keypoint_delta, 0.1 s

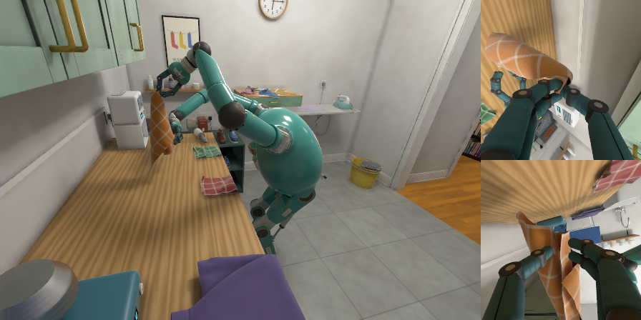R -324 392 973, 13 25 -96, 98 -19 8, 22, tips 0 -20 145, 12 19 147, -12 19 146. L -325 152 930, -76 64 5, -64 -76 -3, 0, tips 0 6 147, 12 -6 147, -12 -4 148. Base. Camera 1433, 1 44 90, 100 -3 0

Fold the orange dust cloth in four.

R504502488496501499505499500t500500499i500500499m500500500 L500500500t500477488i500517492m500518490 B500500500
